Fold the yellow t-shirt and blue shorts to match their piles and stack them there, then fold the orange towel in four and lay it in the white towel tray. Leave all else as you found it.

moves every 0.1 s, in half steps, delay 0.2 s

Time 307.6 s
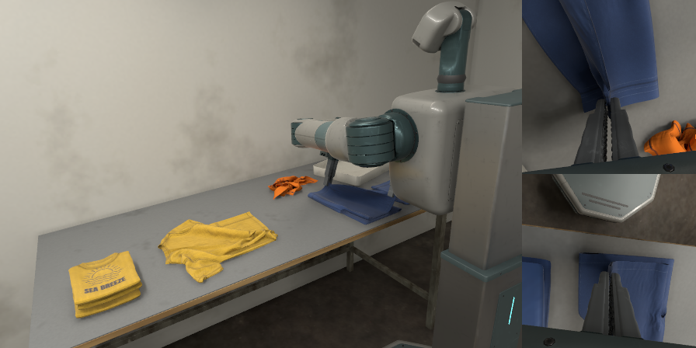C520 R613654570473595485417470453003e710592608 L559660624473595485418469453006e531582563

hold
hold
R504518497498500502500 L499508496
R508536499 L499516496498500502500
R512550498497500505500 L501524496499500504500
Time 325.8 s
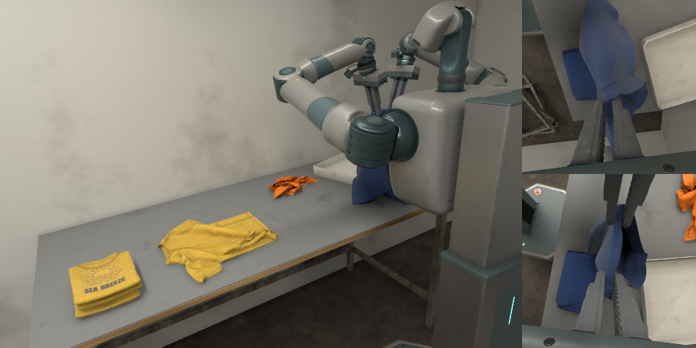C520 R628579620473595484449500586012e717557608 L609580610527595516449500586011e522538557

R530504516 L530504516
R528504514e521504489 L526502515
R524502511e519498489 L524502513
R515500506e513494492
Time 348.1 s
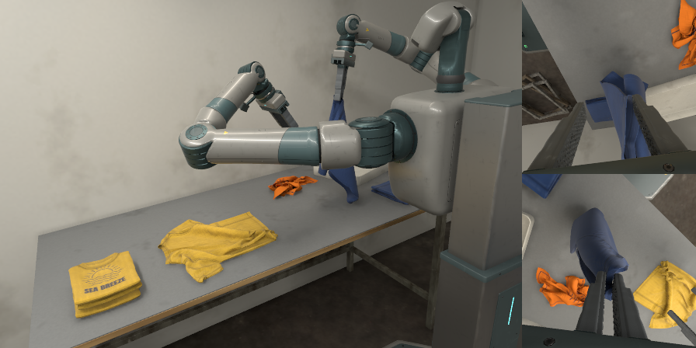C520 R566561596483598489450482415010e655530613 L524585565553581526455501589064e455567478

L537536537511506476503
L535534536511506478500
L533532536511504478500e505540509
L533530534511504478500e508540513
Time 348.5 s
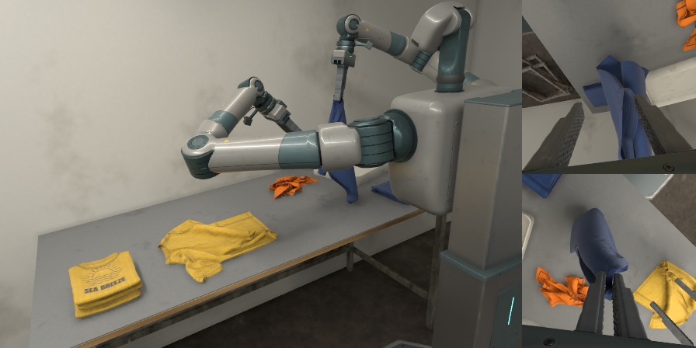C520 R566561596483598489450482415010e655530613 L529591571564571528459501591070e455575479

L533530532509504481500
L530526528510504483500
L528524524508504485500
L523520521506504485500
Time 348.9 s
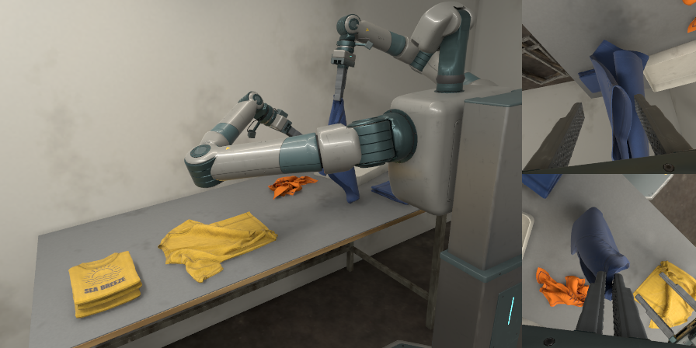C520 R566561596483598489450482415010e655530613 L534597577573561530461501592070e456581481

L521516519506504487500
L514510514
hold
hold
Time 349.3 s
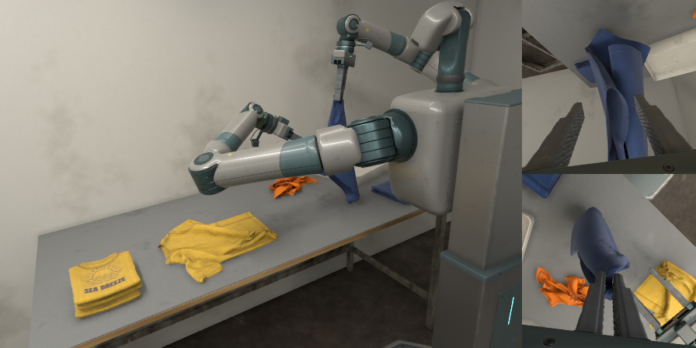C520 R566561596483598489450482415010e655530613 L538600581579554530464500593070e458587483

hold
hold
hold
hold
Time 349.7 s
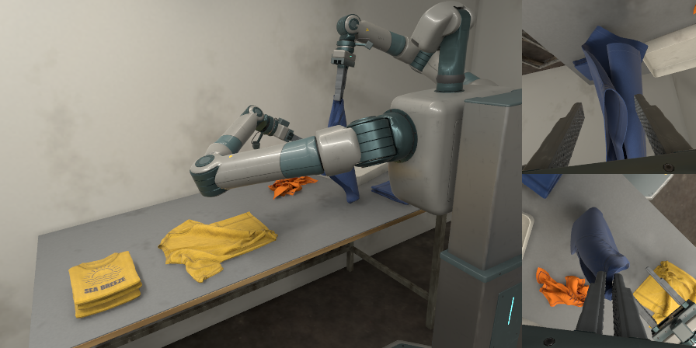C520 R566561596483598489450482415010e655530613 L538601582579553531464500593070e458587483

hold
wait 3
L517506506
L530516512
L541524519
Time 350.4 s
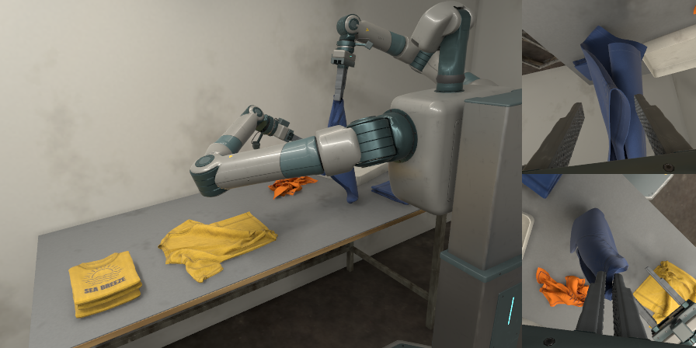C520 R566561596483598489450482415010e655530613 L538601582579553531464500593070e458587484

L543524522
L541522523
L537522519
L532518516
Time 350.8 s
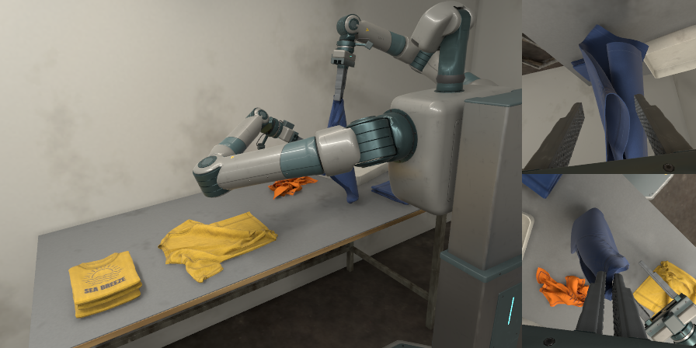C520 R566561596483598489450482415010e655530613 L544604585579553530464500593070e460590489

L526514513
L517506508
hold
hold
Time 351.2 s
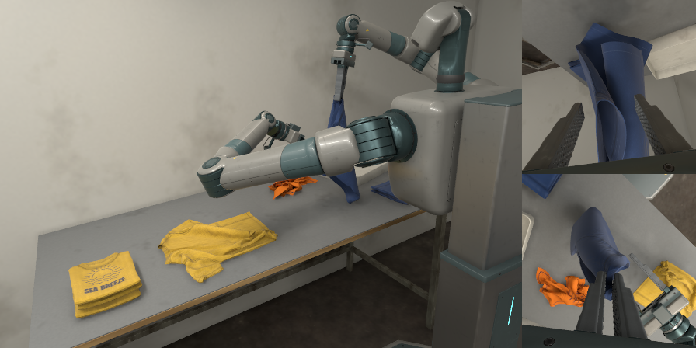C520 R566561596483598489450482415010e655530613 L549608588579553530464500593070e462592492

L504498499500500500488
hold
hold
hold
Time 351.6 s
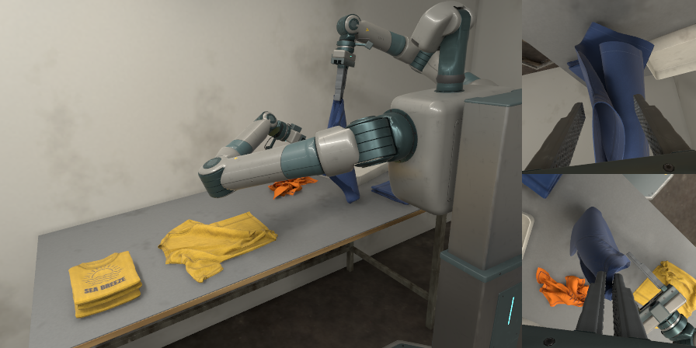C520 R566561596483598489450482415010e655530613 L550608588579553531464500593058e462592492

L502498498500500500489
hold
L502498498500500500488
hold
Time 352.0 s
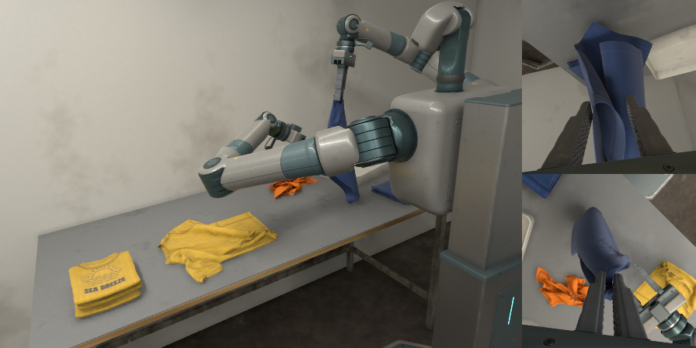C520 R566561596483598489450482415010e655530613 L550608588579553530464500593047e462592492

L504498499500500500488
hold
hold
hold
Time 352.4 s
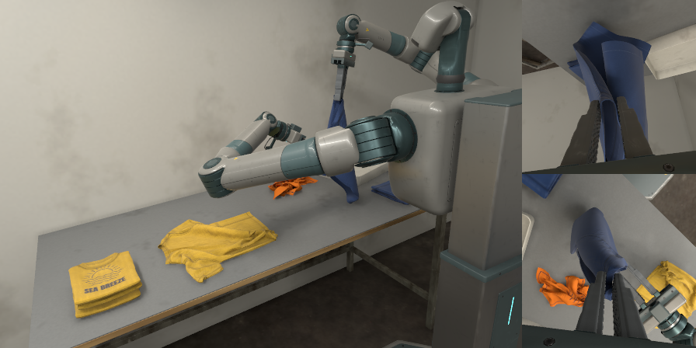C520 R566561596483598489450482415010e655530613 L550608588579553530464500593023e462592492

L502498498500500500490
hold
L502498498500500502497
hold
